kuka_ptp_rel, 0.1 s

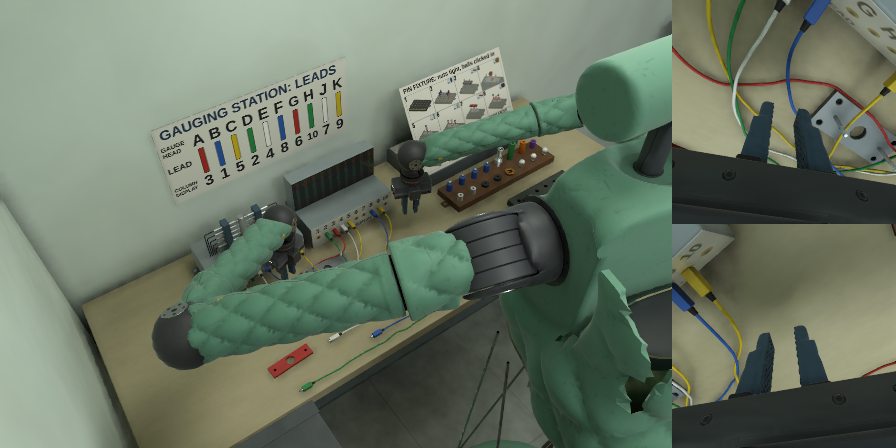R joints 71 16 -99 92 -109 77 -95, 706 115 87, 0 0 -100, -9 -100 0, 22. L joints 33 76 -60 111 -112 71 -107, 586 528 85, 0 0 -100, 61 -80 0, 22. Torso joints 931. Base. Camera -453 634 1332, 68 -17 -72, -29 -96 -5

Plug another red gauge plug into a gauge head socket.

R: PTP_REL {A1 -0.82, A2 2.89, A3 0.66, A4 2.94, A5 -0.87, A6 0.56, A7 6.81}
L: PTP_REL {A1 0.41, A2 0.70, A3 -1.66, A4 2.18, A5 -0.94, A6 -0.57, A7 8.92}
